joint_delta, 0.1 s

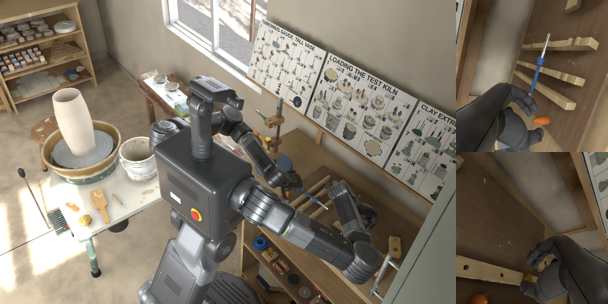R joints 43 66 -60 115 26 -89 66, 419 -406 85, -14 -30 -94, 91 -42 0, 29, tips 15 25 125, 23 69 126, 7 68 126, -10 40 66, -22 39 60. L joints 74 1 -109 98 28 -87 71, 410 -69 48, 21 37 -90, -87 49 0, 28, tips 15 -25 125, 24 -68 125, 6 -68 125, -10 -40 66, -21 -39 60. Torso joints 383. Base. Camera -604 -685 1315, 53 51 -67, 69 -72 0

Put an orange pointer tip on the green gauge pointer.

R500500500500500500500501t500500500i500500500r500500500l500500500 L486493488483483505503499t500498500i500501500m500501500r500500500l501500500 B500500500
